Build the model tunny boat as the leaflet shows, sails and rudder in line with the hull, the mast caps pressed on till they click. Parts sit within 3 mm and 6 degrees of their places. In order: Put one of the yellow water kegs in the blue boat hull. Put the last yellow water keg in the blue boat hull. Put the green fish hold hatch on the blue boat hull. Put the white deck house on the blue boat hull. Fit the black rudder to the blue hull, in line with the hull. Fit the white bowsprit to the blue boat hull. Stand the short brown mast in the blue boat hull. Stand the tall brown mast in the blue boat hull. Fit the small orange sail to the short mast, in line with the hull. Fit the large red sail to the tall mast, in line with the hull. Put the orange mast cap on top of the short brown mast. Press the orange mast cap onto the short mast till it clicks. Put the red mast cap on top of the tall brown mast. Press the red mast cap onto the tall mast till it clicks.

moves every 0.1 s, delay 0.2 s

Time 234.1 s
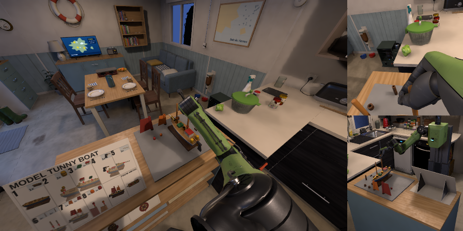C540 R523605389470577556590503544000t514540625i517550625m506544566r490541558e559612312 E466540

R499504499t502516495i502488496m500500497r500501497
R499505499t502517494i501488495m500500497
R499505499t502514496i501489496m500500498r499501498
R499506500501499500500t502508497i501495498m500500501r500499501
R499506500t502508498m500500503r500499502
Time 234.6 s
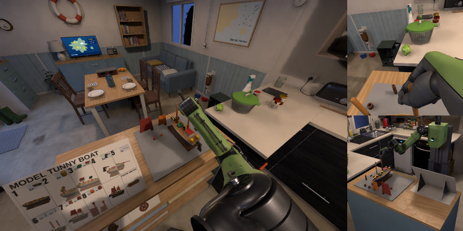C540 R523607389469577556590503544000t514541625i517550625m506544564r490542558e560613312 E466540

R500506499t502512496i501490496m500500502r500499501
R500507499500500500500i501491497m500500499r500501499
R499506499t502515495i502490496r500501498
R499505500t503517495i502489496m500501498
R500504500500499500500t502507498i500497499
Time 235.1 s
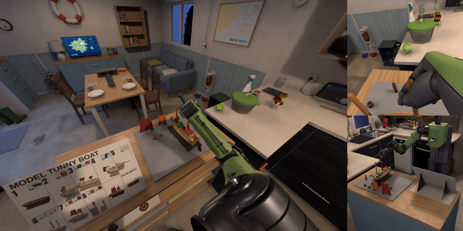C540 R522610389469576556589503545000t514539625i517549625m506544565r490542558e561614310 E466540

R500504500t502510497i501492497m500500501
Rt502507498i501495498m500499501
Rt502511497i502489496m500499503r500499502
Rt503513496m500500501r500500501
Rt503516495i502488496m500500499
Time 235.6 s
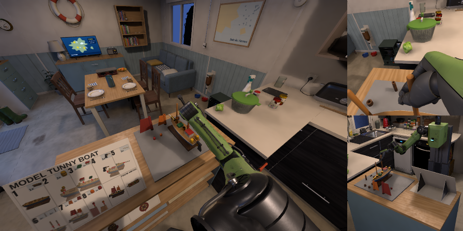C540 R522612389468576556589503546000t513541625i517550625m506545564r490543557e562614309 E466540

Rt503518494i502487495m500501498r500501498
R500499500
R499498501i501485494
R498495502t503511496i501490496m500500499
R497492502
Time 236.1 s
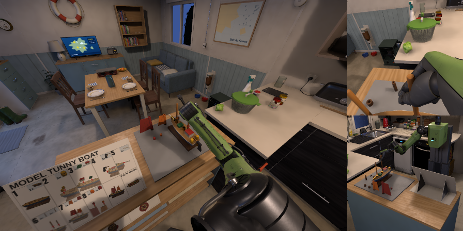C540 R522612389468576556589503546000t513541625i518550625m506545564r490543556e562614309 E466540

R497490501t502502499i498501500m500500501r500500501
R497490501t502508498i499494498m500499503r500499503
R497491501t503512496i501490496r500499502
R497491502500499500500t503513495i502488495m500500501
R498493501t503511496i502489496r500500499
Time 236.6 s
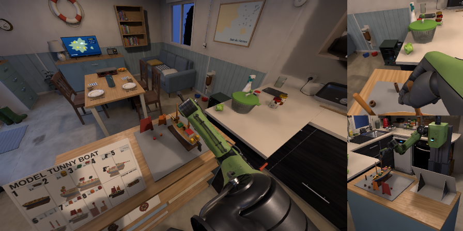C540 R521608390468576556589504546000t513541625i517552626m506544565r490542558e559613311 E466540

R499495500t503515495i502486495m500500499
Rt503516494i502484494m500500498r500501498
Rt503515495i502486495
Ri501485494
Rt503510497i499491496
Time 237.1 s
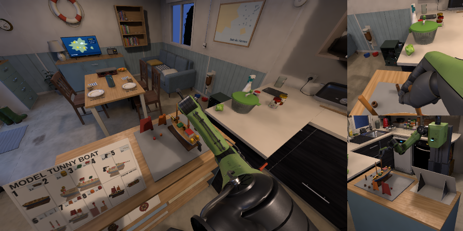C540 R520605390467576556588503547000t513542625i520550625m506545564r490543557e558613313 E466540

hold
R500502500t504512497
R501504500t503514496
R503505501500501500500t503517494i501491496
R504507502t503513496i501493497
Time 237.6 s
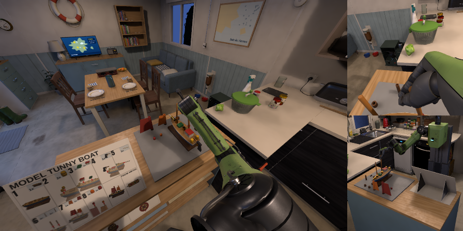C540 R520605390467576556588503547000t512539626i518548624m506545563r490543556e558613313 E466540

R505508502500502500500t501503499i500498499
R506508501500502500500t501499500i500501500
R507507501500502500500t501498500i500503501
R506507501500502500500t501497500i500504502
R506506501500502500500t502496499i499511502m500499503r500499503
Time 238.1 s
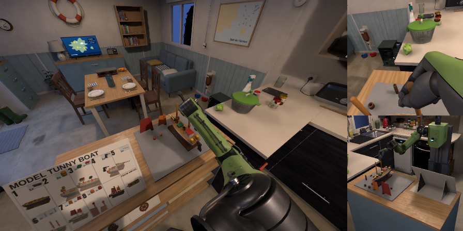C540 R523609391469576557589503545000t512537626i518547624m506545563r490543556e560613311 E466540

R505505501500502500500t502499499i498508501m500500506r500498506
R504503501t502501499m500500506r500497507
R503502500500501500500m500500502r500499505
R502501500m500499504r500500504
Rm500499504
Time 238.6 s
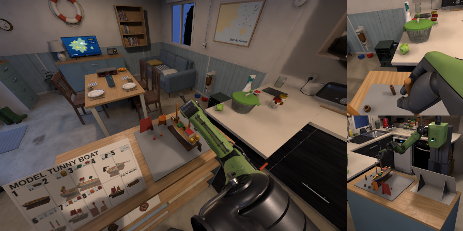C540 R525612391471576557591503542000t514535625i516557626m506544569r490540563e562613310 E466540

R501500500r500500502
Rm500500502
hold
hold
R500499499
R499499498
